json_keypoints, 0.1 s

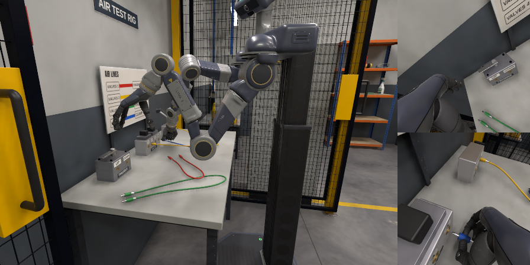R 544 -295 37, 43 18 -89, -12 -96 -25, 0, tips 18 35 106, 19 56 107, 7 45 63, -10 43 56, -22 42 51. L 498 237 263, 0 0 -100, -100 0 0, 96, tips 15 12 123, 21 -106 124, 4 -106 125, -13 -107 122, -28 -104 102. Base. Camera 210 941 430, 9 -96 -26, -100 -9 0
{"right": {"points": [492.3, -316.3, 143.0, 545.1, -285.4, 39.2, 542.7, -304.7, 34.2], "thumb": [17.7, 35.2, 105.8], "index": [18.8, 55.9, 106.7], "middle": [6.5, 44.6, 63.0], "ring": [-10.0, 43.2, 55.7], "little": [-21.9, 42.0, 50.6]}, "left": {"points": [498.0, 237.2, 382.5, 439.8, 237.1, 262.6, 555.8, 237.1, 262.4], "thumb": [15.0, 12.0, 123.1], "index": [21.1, -105.7, 124.2], "middle": [4.0, -106.2, 125.3], "ring": [-12.6, -106.9, 121.5], "little": [-28.2, -104.4, 102.2]}, "base": [0.0, 0.0, 0.000]}

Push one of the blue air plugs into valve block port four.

{"right": {"points": [490.1, -316.2, 141.2, 545.8, -286.4, 38.7, 543.5, -305.6, 33.7], "thumb": [21.5, 57.4, 93.4], "index": [23.9, 34.9, 90.6], "middle": [6.5, 44.7, 63.0], "ring": [-10.1, 43.4, 55.6], "little": [-21.6, 42.1, 50.5]}, "left": {"points": [498.2, 237.1, 382.4, 440.1, 237.1, 262.4, 556.1, 237.1, 262.3]}, "base": [-0.2, 0.0, 0.000]}
